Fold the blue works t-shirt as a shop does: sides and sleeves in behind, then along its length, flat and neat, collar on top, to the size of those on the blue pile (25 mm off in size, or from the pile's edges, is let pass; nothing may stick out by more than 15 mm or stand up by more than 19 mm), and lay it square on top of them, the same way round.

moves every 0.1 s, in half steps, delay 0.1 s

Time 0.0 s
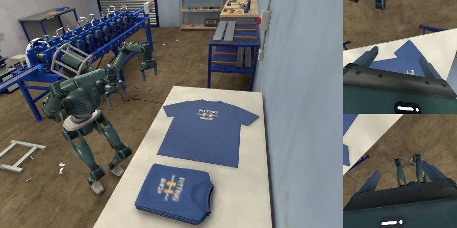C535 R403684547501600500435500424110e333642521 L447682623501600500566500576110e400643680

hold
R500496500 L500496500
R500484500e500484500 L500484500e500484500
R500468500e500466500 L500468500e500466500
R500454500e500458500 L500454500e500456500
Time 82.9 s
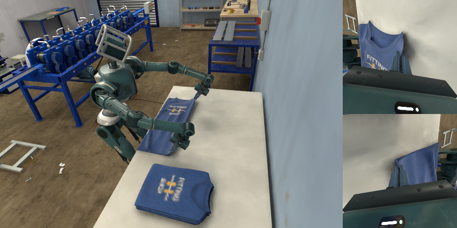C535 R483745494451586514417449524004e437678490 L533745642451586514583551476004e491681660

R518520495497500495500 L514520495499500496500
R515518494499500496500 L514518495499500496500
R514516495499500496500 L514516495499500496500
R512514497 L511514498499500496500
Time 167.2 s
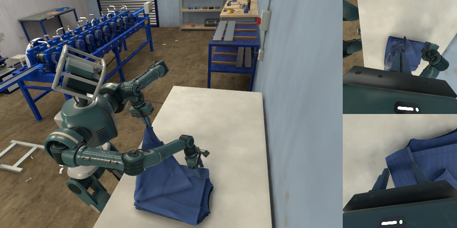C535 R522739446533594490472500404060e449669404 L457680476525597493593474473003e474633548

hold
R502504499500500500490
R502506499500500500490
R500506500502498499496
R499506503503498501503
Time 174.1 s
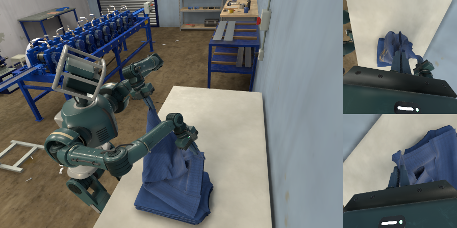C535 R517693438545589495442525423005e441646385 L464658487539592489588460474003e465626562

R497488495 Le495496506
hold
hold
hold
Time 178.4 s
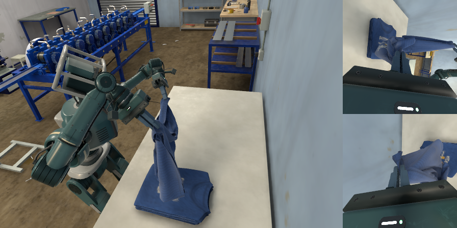C535 R479615392566574486425566499005e401623359 L481650491523555420471425440003e446657595

R460478469508514494500 L511496502491516477500
R462482473507514495500 L510496500490516475500
R463484474507512495500 L508498502490516475500
R465488478507510495500 L508498502490514475500
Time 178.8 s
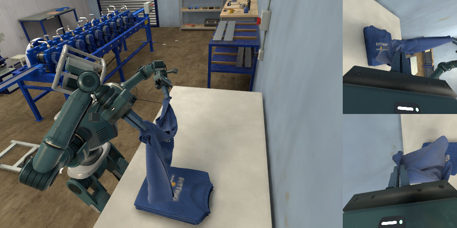C535 R470611385567572483428569510005e394622356 L484649491522545413450429451003e443659597

R465490478504510495500 L507496500490512475500
R468492481504510495500 L506496501489512473500
R474494484505508497500 L506498501490512475500
R484496491 L503500501494506485500
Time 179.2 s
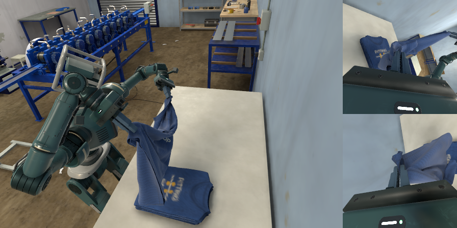C535 R463609381568570481432571518005e389624354 L485648491521534408433437461003e439661599

hold
R500500500
hold
hold
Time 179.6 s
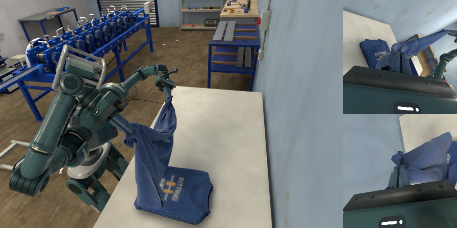C535 R461609380568571481432571519005e388625353 L486648491521531407430439463003e437661600

hold
hold
hold
hold
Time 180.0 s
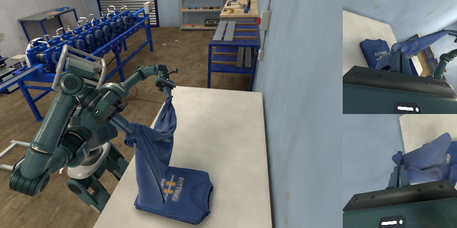C535 R461609380568571481432571519005e388625353 L486648491521532408430439463003e437661600

hold
hold
hold
hold
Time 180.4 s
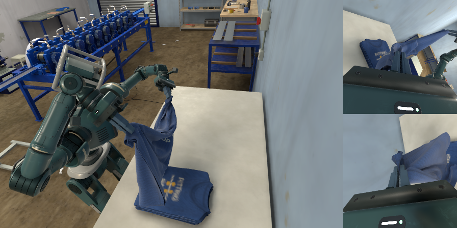C535 R461609380568571481432571519005e388625353 L486648491521532408430439463003e437661600

hold
hold
hold
hold
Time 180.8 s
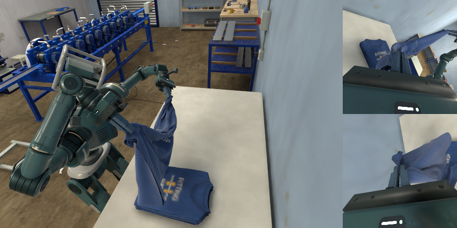C535 R461609380568571481432571519005e388625353 L486648491521532408430439463003e437661600

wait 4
L501498502489490498500
L502496503478480496500
L503496505472478495500
L505496504471478493500
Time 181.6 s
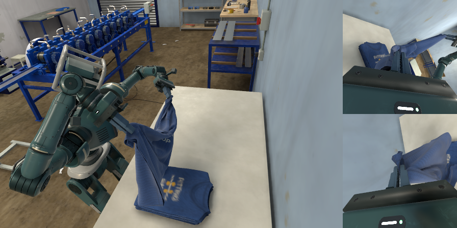C535 R461609380568571481432571519005e388625353 L486648492529524407432437463003e433661602

L508496504473480489500
L506494505478482481500
L505494507489488473500
L503494505501492466500
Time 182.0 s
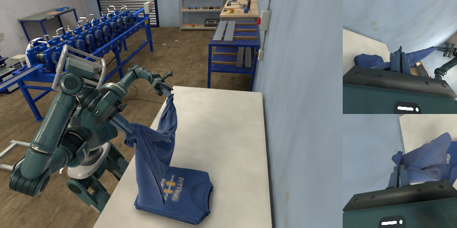C535 R461609380568571481432571519005e388625353 L487647493544502410431437465003e425660605

L505496504510494464500
L505496504511494466500
L504496502514494467500
L504498502514494467500e500504500
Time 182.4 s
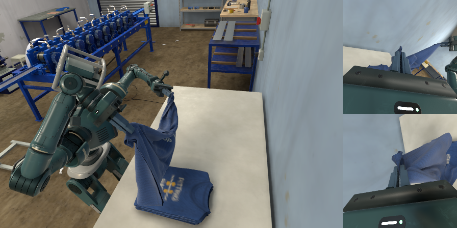C535 R461609380568571481432571519005e388625353 L488646494547494412419458459003e423659605

L504498502514494467500
L504496502514494467500
L502496503516494467500
L501498502516494467500
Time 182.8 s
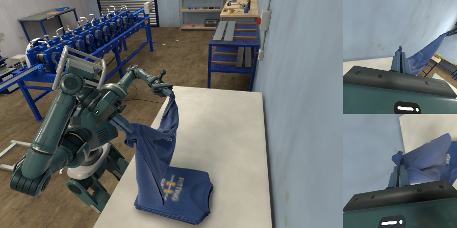C535 R461609380568571481432571519005e388625354 L489645494548491413413484453003e423660605

L501498502515494468500
L503498501514494467500
L504498502515494465500
L502498503516494467500
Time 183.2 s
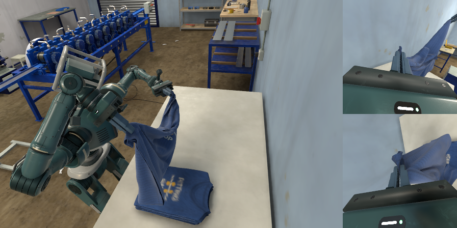C535 R461609380568571481432571519005e388625354 L489645495549490414414512450003e423661605

L501498502516496467500
L501498502516496467500
L504498502516496467500
L504498502516496467500
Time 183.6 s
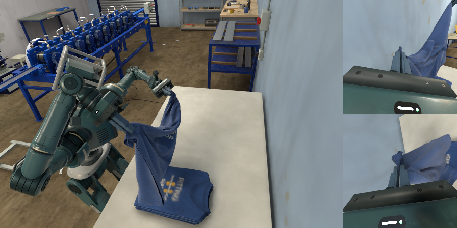C535 R461609380568571481432571519005e388625354 L490644495550488414423539450003e423662605

L502496503516496467500
L502496503516496467500
L502498503517496469500
L501498502517498469500
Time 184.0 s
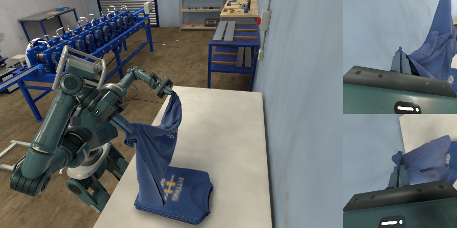C535 R461609380568571481432571519005e388625354 L490644496549486414437563454003e423662605

L501496502517498469500
L502496503516496467500
L504498502516496467500
L501496502517496469500
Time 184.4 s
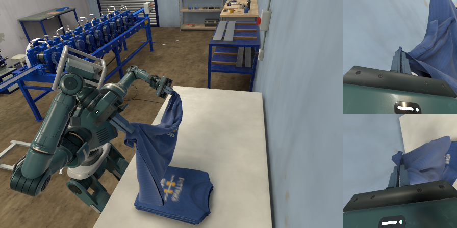C535 R461609380568571481432571519005e388625354 L491643496548486413456582463003e423662605

L501498502517496469500
L502498503519496468500
L502496503519496468500
Re502500499 L503498501519496470500e502502499
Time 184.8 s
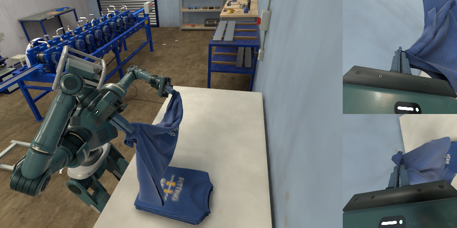C535 R461609380568571481432571519005e388625354 L491643496547486413479594474003e423661605

L501496502517496469500
L501498502521496467500
L502500503519496468500
L504498502520496469500
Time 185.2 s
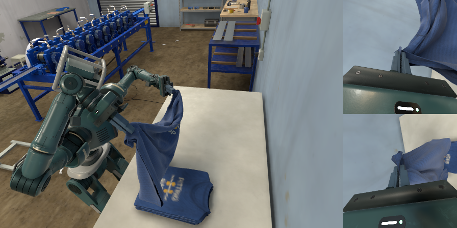C535 R461609380568571481432571519005e388625354 L491642497546488412503599488003e423661605

L502494503520496469500
L501500502520496469500
L501496502520496469500
L502496503520496469500
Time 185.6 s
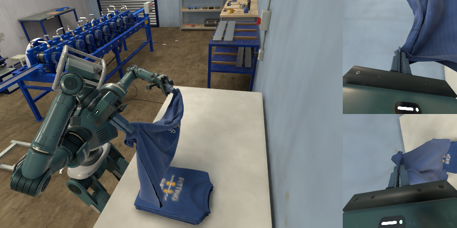C535 R461609380568571481432571519005e388625354 L492642497546490412527596503003e423660605

L503496505521496471500
L502496503521496471500
L504496502522496473500
L505494504524496474500
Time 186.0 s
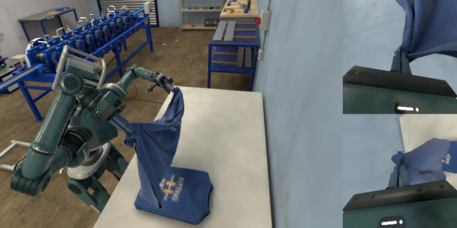C535 R461609380568571481432571519005e388625354 L493641498547494412547586520003e423659605

L503496505528496476500
L503494505529498478500
L505494504530498480500
L505496504531498479500
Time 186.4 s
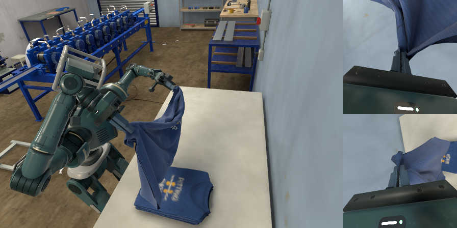C535 R461609380568571481432571519005e388625354 L494640499549503413561570537003e423658605

L505496504532498483500
L502496503533498485500
L502496503533496485500e535510488
L505496504534496486500
